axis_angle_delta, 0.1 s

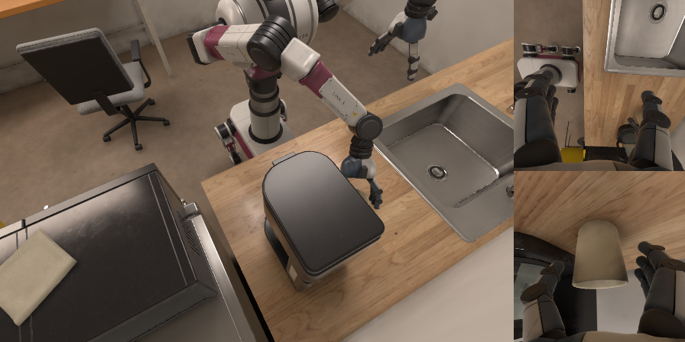R 714 -59 982, 49 -28 -82, 50 87 0, 112, tips 0 -65 145, 23 64 147, 0 64 147, -23 64 147. L 447 240 1182, 0 0 -100, 100 -1 0, 126, tips 0 76 145, 23 -74 147, 0 -74 147, -23 -74 147. Camera 886 -437 1723, -47 20 -86, 46 88 -5

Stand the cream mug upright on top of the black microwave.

right position: 0.3 -0.2 -0.6; rotation: 0.14 -0.90 0.42 0.3; gripper: 11.2; thumb: 0.0 0.0 0.0; index: 0.0 0.0 0.0; middle: 0.0 0.0 0.0; ring: 0.0 0.0 0.0
left position: 0.1 0.0 -0.1; rotation: 0.23 0.96 -0.13 0.1
